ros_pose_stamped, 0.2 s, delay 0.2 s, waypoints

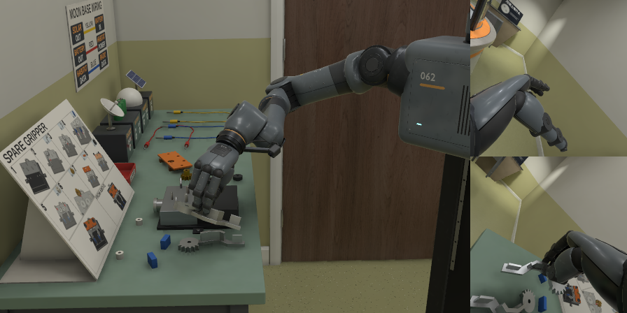R 615 -256 930, 43 -3 -90, 81 46 37, 0, tips 17 38 123, 24 55 124, 6 54 124, -13 41 59. L 445 284 1121, 70 -68 -21, -69 -72 3, 96, tips 17 13 122, 29 -106 123, 6 -107 125, -18 -107 121. Camera 1203 531 1396, -61 -72 -34, -76 65 -2
right_pose: {position: {x: 0.6154, y: -0.2557, z: 0.9303}, orientation: {x: 0.512, y: 0.830, z: 0.103, w: 0.198}}
right_gripper: {position: 0.0000}
right_thumb: {thumb_x: 0.0169, thumb_y: 0.0377, thumb_z: 0.1230}
right_index: {index_x: 0.0242, index_y: 0.0548, index_z: 0.1244}
right_middle: {middle_x: 0.0056, middle_y: 0.0537, middle_z: 0.1245}
right_ring: {ring_x: -0.0133, ring_y: 0.0407, ring_z: 0.0590}
left_pose: {position: {x: 0.4449, y: 0.2842, z: 1.1212}, orientation: {x: 0.725, y: -0.279, z: 0.580, w: 0.245}}
left_gripper: {position: 0.0960}
left_thumb: {thumb_x: 0.0168, thumb_y: 0.0126, thumb_z: 0.1220}
left_index: {index_x: 0.0291, index_y: -0.1060, index_z: 0.1235}
left_middle: {middle_x: 0.0056, middle_y: -0.1069, middle_z: 0.1246}
left_ring: {ring_x: -0.0180, ring_y: -0.1070, ring_z: 0.1210}

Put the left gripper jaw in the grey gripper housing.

right_pose: {position: {x: 0.5594, y: -0.3409, z: 0.9535}, orientation: {x: 0.529, y: 0.833, z: 0.054, w: 0.153}}
right_thumb: {thumb_x: 0.0200, thumb_y: 0.0614, thumb_z: 0.1131}
right_index: {index_x: 0.0232, index_y: 0.0421, index_z: 0.1194}
right_middle: {middle_x: 0.0056, middle_y: 0.0414, middle_z: 0.1184}
right_ring: {ring_x: -0.0133, ring_y: 0.0415, ring_z: 0.0570}
left_pose: {position: {x: 0.4453, y: 0.2855, z: 1.1207}, orientation: {x: 0.725, y: -0.278, z: 0.581, w: 0.244}}
